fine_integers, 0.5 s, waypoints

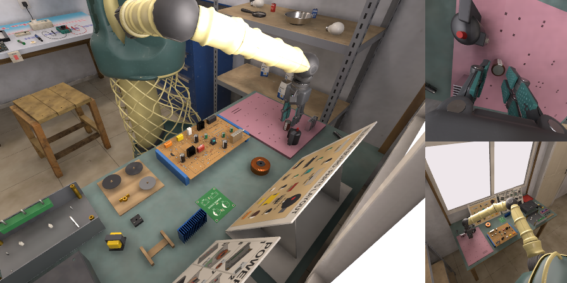R 779 -352 54, 0 0 -100, -84 55 0, 36. Base. Camera 644 -1177 629, -18 71 -68, 97 24 0
77890,-35206,5379,-14976,27608,-54,3614,0,0,0

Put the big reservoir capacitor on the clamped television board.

77856,-35182,4176,-14974,27597,-74,3640,1,14,-2
